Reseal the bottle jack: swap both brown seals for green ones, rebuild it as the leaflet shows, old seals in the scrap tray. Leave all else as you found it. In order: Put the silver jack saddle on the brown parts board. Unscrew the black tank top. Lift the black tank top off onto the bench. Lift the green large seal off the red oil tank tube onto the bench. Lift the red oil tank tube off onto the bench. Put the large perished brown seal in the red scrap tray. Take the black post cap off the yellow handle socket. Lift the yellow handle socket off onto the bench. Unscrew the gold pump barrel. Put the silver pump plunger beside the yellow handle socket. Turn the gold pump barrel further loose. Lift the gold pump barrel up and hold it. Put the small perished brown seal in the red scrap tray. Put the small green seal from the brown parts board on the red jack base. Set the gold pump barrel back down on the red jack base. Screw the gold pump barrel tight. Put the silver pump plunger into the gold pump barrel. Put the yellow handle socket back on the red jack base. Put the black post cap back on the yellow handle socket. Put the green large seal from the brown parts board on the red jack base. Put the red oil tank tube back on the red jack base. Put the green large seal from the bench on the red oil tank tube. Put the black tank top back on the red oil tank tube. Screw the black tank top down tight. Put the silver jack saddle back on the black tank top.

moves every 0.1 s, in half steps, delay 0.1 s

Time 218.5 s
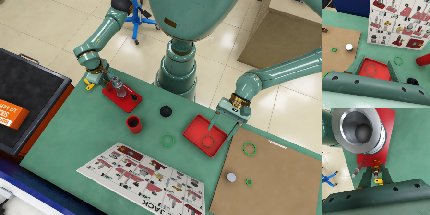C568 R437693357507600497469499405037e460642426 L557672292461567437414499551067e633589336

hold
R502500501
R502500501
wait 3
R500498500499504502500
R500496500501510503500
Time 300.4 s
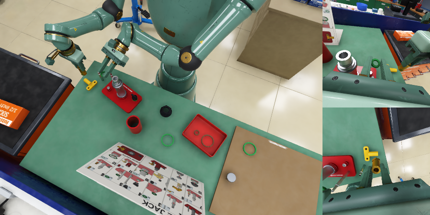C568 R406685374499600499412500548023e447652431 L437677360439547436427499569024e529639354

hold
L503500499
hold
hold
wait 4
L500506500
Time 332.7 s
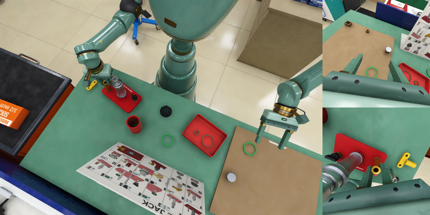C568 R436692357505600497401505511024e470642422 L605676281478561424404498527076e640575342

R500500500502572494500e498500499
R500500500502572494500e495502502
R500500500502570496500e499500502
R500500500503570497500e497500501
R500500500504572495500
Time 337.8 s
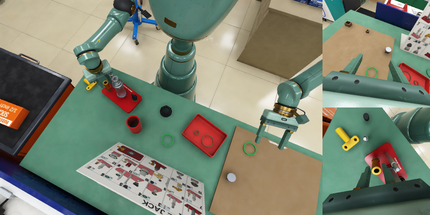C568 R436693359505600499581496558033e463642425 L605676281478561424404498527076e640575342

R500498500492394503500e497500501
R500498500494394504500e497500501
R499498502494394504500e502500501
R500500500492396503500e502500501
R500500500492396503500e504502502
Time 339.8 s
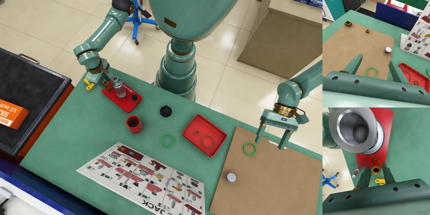C568 R437693357507600497474499403033e461642426 L605676281478561424404498527076e640575342

R500500500498468499500
hold
R500500500500500500500
hold
R501500503500500500467
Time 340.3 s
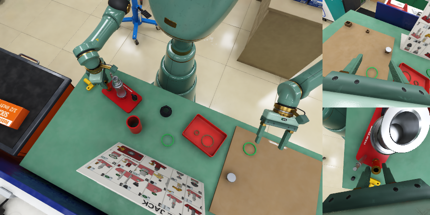C568 R437693358508600497503497400033e458642427 L605676281478561424404498527076e640575342

hold
hold
hold
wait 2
R500500500500514500500
R500500500501532498500
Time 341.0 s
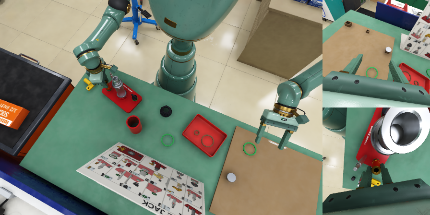C568 R437693358508600497503497400024e458642427 L605676281478561424404498527076e640575342

R500500500503550499500
R500500500503564499500
R500500500503570497500
R500500500503572497500
R500500500505572498500
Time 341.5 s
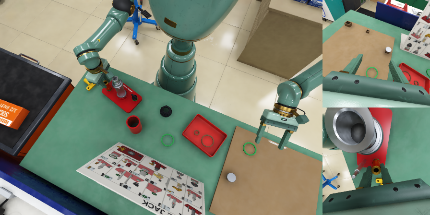C568 R437693357508600496458500409024e463642425 L605676281478561424404498527076e640575342

R500500500505572498500
R500500500506570496500
R500500500508570497500
R500500500509572495500e505494489
R500500500507572494500e498496495
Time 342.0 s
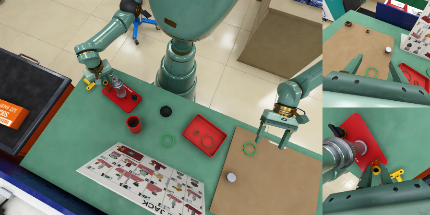C568 R436693357506600495412502453024e470642422 L605676281478561424404498527076e640575342

R500500500505572493500e494498498
R500500500507572494500e494498498
R500500500507570494500e489498500
R500500500505570493500e494496498
R500500500503572493500e494496498
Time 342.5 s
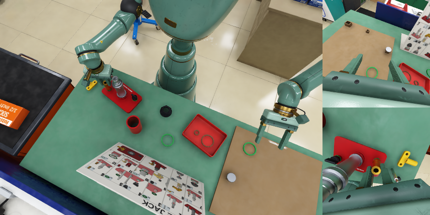C568 R436693357504600496402504517024e470642422 L605676281478561424404498527076e640575342

R500500500503572493500e499498497
R500500500502572494500e496498498
R498500499502572494500e499498497
R498500499502572494500e496500498
R498500499502572494500e493502501
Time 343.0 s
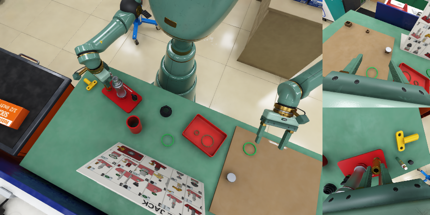C568 R435693357504600497432505573024e470642422 L605676281478561424404498527076e640575342

R498500499502572496500e497500501
R498500499503572497500e500500500
R498498499503572497500e503500499
R498498499503572497500e500500500
R498498499503572499500e502500501
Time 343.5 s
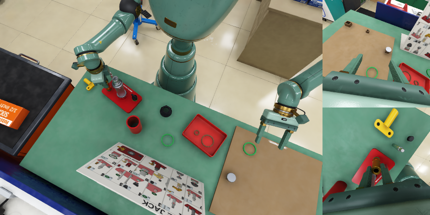C568 R435693358505600498491502600024e470642421 L605676281478561424404498527076e640575342

R498498499503572499500e500500500
R498498499503572499500e500500500
R498498499505570498500e495500502
R498498499505572498500e496498498
R498498499505572498500e494498498
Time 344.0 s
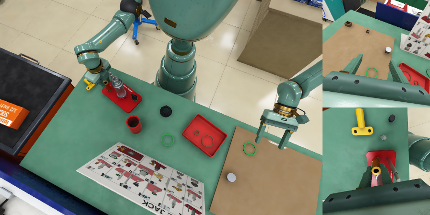C568 R435693359505600498553499585024e470642422 L605676281478561424404498527076e640575342

R498498499506572496500
R497498501506570496500e495498496
R497498501508572497500e493498497
R499498502507572494500e491498496
R500500500507572494500e490496498
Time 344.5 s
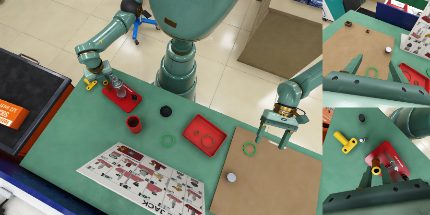C568 R436693359504600498594497535024e471642422 L605676281478561424404498527076e640575342

R500500500507572494500e491496496
R500500500505572493500e493496497
R500500500505572493500e497498497
R500500500503572493500e494498498
R500500500503572493500e497498497
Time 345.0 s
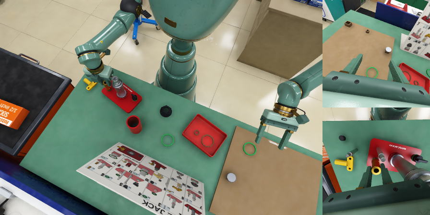C568 R437693359505600499595495470024e470642422 L605676281478561424404498527076e640575342

R500500500503570493500e500498496
R500500500502568494500e499500497
R500500500502558496500
R500500500500542496500e499500502
R500500500499522497500
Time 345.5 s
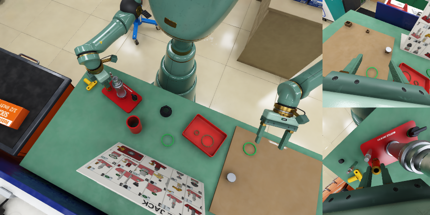C568 R437693358506600499561495421024e471641421 L605676281478561424404498527076e640575342

R499500502499508497500
hold
hold
R500500500498500499515
R500500500498500499508
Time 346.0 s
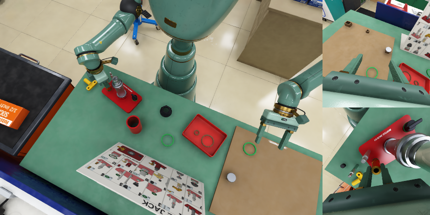C568 R437693358507600499552495415024e470641421 L605676281478561424404498527076e640575342

hold
hold
hold
hold
R499498502498478499500
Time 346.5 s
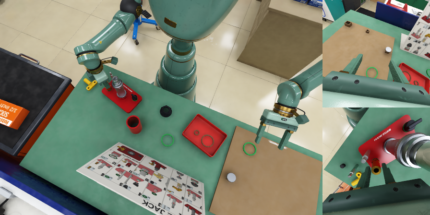C568 R437693358507600498552494415032e470642421 L605676281478561424404498527076e640575342

R499498502496454500500
R500498500495426502500e472504514
R500500500495406502500
R499500502495396502500
R500500500493396501500e481500509
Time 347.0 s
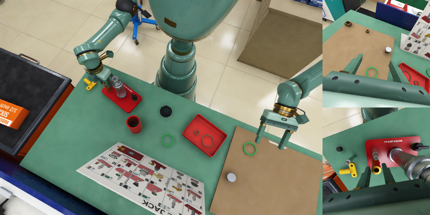C568 R437693359507600499591493458032e465642424 L605676281478561424404498527076e640575342

R500498500492394503500e491500505
R500498500492394503500e499500502
R502498501492394503500e504500500
R502500501495396502500e503500499
R499500502494396504500e497500501
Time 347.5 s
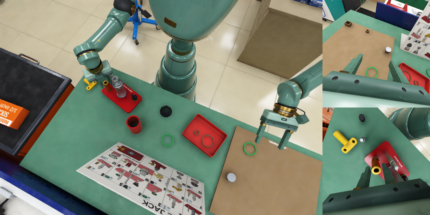C568 R436693359506600498586496551032e463642425 L605676281478561424404498527076e640575342

R497498501494394504500e497500501
R500498500492394503500e500500500
R502500501493394501500e501500498
R500500500492394503500e503500499
R500498500492396503500e503500499
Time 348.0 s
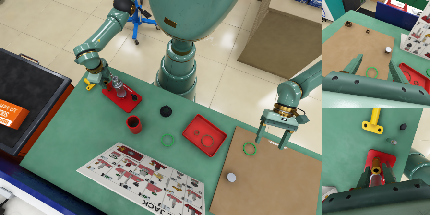C568 R435693358505600498508502600032e463642425 L605676281478561424404498527076e640575342

R500498500494396504500e497500501
R499500502494394504500e497500501
R499500502492394503500e500500500
R500500500493394501500e503500499
R500500500492394503500e503500497
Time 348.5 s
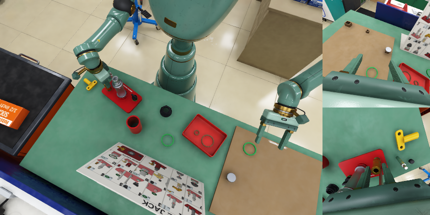C568 R435693357505600496424507564032e463642425 L605676281478561424404498527076e640575342

R500500500494394504500e500502500
R500498500494394504500e501500498
R499498502493394501500e498500499
R500498500493394501500e497500501
R497500501492396503500e497500501
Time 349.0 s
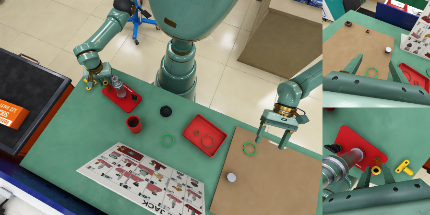C568 R436693357507600496404506474032e463642425 L605676281478561424404499527076e640575342

R499500502492396503500e502500501
R501500503494394504500e502500501
R502500501494394504500
R500500500495398502500e477498508
R498498499496416500500
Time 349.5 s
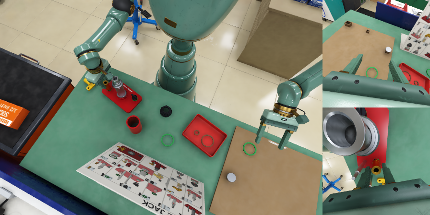C568 R437693357507600497466499406032e462642426 L605676281478561424404498527076e640575342

R500498500496438500500
R499500502497466501500
R501500503
hold
hold
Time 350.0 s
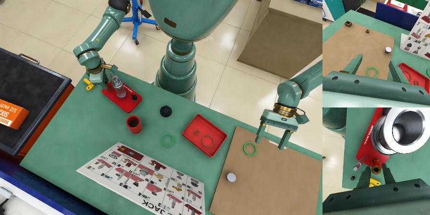C568 R437693358508600497504497400032e458642427 L605676281478561424404498527076e640575342

R500500500500502500467
hold
hold
hold
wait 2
R500500500500514500500
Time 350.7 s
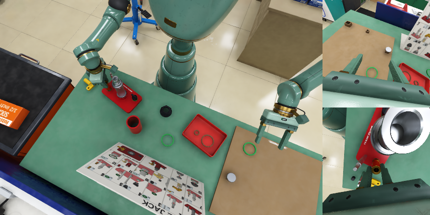C568 R437693358508600498503497400024e458642427 L605676281478561424404499527076e640575342

R500500500501530498500
R500500500501550498500
R498500499503564497500
R500500500505570498500
R500500500505572498500
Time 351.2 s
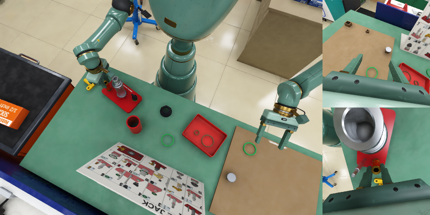C568 R437693357508600496464499407024e461642426 L605676281478561424404498527076e640575342

R500500500505572498500
R500500500505572498500
R500500500506572496500
R500500500506572496500
R500500500506572496500e508496490
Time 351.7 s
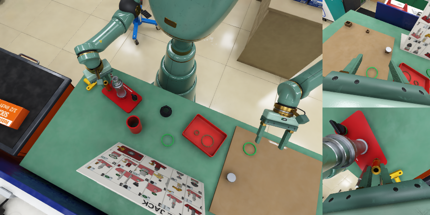C568 R436693357506600495415502448024e469642423 L605676281478561424404498527076e640575342

R500500500505572493500e494498498
R500500500505572493500e488498502
R500500500505570493500
R500500500504570495500e496498498
R500500500502572494500e496500500
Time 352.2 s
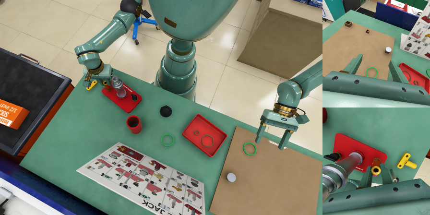C568 R436693357504600496401505510024e470642421 L605676281478561424404498527076e640575342

R500500500502572494500e495500502
R498500499502572494500
R498500499502572494500e498500499
R498500499502572496500e493502506
R498500499503572497500e496502505
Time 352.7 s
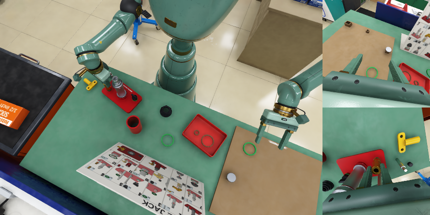C568 R435693357505600497428505569024e470641421 L605676281478561424404498527076e640575342

R500500500503572497500e502502501
R500500500502572496500e504502502
R500500500501572498500e503500503
R500500500503572499500e501500503
R500500500503572497500e497502503
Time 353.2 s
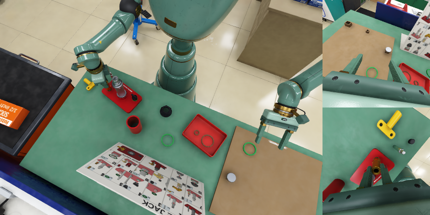C568 R435693358504600498484503599023e470642421 L605676281478561424404498527076e640575342

R500500500503572497500e500502500
R500500500503572497500e501502503
R500500500503570497500e503500499
R500500500505570498500e500498500
R500500500505572498500e502498496
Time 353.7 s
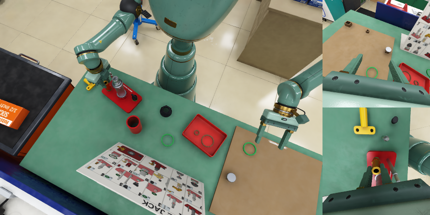C568 R435693359505600497547500588023e470642422 L605676281478561424404498527076e640575342

R500500500506572496500e497498497
R500500500506572496500e492498499
R500500500509572495500e491496496
R500500500507572494500e492496494
R500500500508572492500e494496493
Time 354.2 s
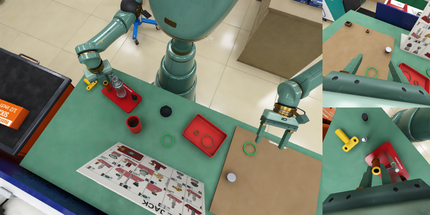C568 R436694359504600498591497541023e470642422 L605676281478561424404498527076e640575342

R500500500507572494500e494496493
R500500500505572493500e496496494
R500500500505572493500e495496496
R500500500505572493500e495496496
R500500500505572493500e493498497
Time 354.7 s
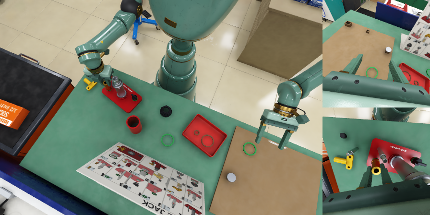C568 R437694359505600498597495477023e471642422 L605676281478561424404498527076e640575342

R500502500503572493500e494498498
R500500500503572493500e496498498
R500500500503570493500e499498497
R500500500502556494500e498500499
R500500500500542496500
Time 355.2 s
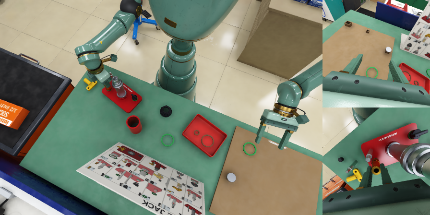C568 R437693359506600499564495423023e470642421 L605676281478561424404498527076e640575342

R500500500499522497500
R500500500499508497500
hold
hold
R500500500497500497514
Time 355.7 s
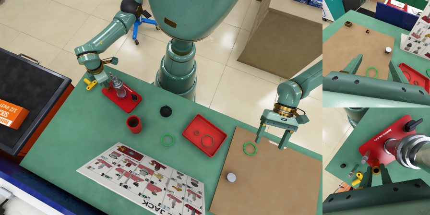C568 R437693358507600499553496415023e471642421 L605676281478561424404498527076e640575342

R500500500497500497510
hold
hold
hold
hold
R499498502499478502500
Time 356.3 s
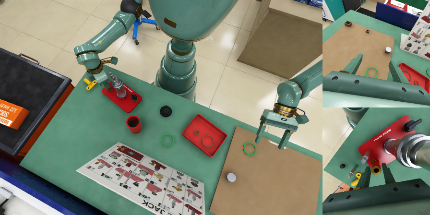C568 R437694358508600498552494415033e471642421 L605676281478561424404498527076e640575342

R499498502497454503500e480502511
R500500500495426502500
R500500500495406502500e464502518
R498500499493396501500
R497500501493396501500e481502509
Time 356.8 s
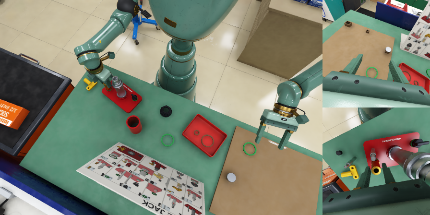C568 R437694359507600499586493450033e466642424 L605676281478561424404498527076e640575342

R500498500492396503500e497500503
R502498501492394503500e502500501
R500500500494394504500e500500500
R500502500494394504500e502500496
R498500499494394504500e498500499
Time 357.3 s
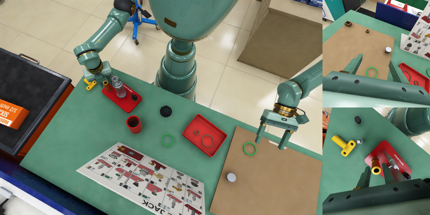C568 R436694359506600499591495542033e463642425 L605676281478561424404498527076e640575342

R500498500493396501500e497500501
R499498502493394501500e497500501
R499498502492394503500e503500499
R500500500492394503500e503500499
R502500501494396504500e503500499
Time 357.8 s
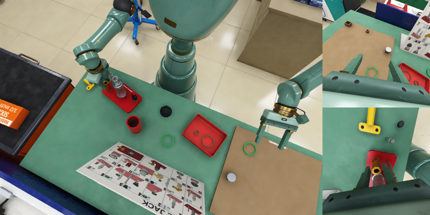C568 R435694358505600498518501598033e463642425 L605676281478561424404499527076e640575342

R500500500494394504500e500500500
R500500500492394503500e497500501
R499498502492394503500e497500501
R499498502492394503500e502500501
R500498500493394501500e503500499
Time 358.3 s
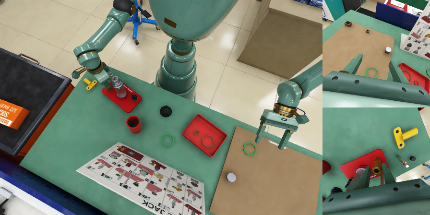C568 R435694357505600496430506571033e463642425 L605676281478561424404498527076e640575342

R502500501495396502500e503502497
R500500500494396504500e500502500
R500500500492394503500e497500503
R499498502492394503500e497498501
R499500502492394503500e503500499
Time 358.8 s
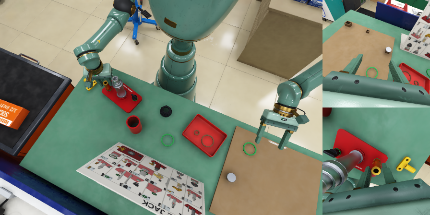C568 R436694357506600496402506483033e463642425 L605676281478561424404499527076e640575342

R500500500493394501500e501500498
R500500500495394502500e496500500
R500500500494396504500e493500501
R500500500492398503500
R500498500495416502500
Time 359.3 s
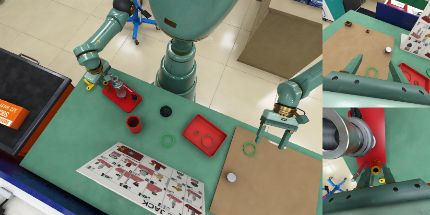C568 R437694357507600497457500410033e462642425 L605676281478561424404499527076e640575342

R499498502497438501500
R502500501498466499500
hold
hold
hold
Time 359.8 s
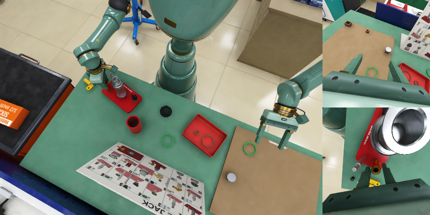C568 R437694358508600497504497400033e458642427 L605676281478561424404499527076e640575342

R500498500500502500467
hold
hold
hold
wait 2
R500500500500514500500
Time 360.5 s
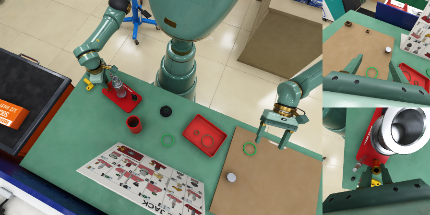C568 R437694358508600498503497400024e458642427 L605676281478561424404498527076e640575342

R500500500500530500500
R500500500501548498500
R500500500503562499500
R502500501503570497500
R502500501505572498500
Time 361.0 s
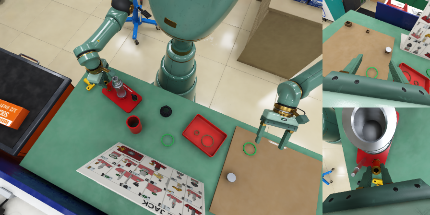C568 R437694357508600497472499404024e462642426 L605676281478561424404499527076e640575342

R502500501505570498500
R502500501505570498500
R502500501506570496500
R500500500506570496500
R500500500509570495500e502494490
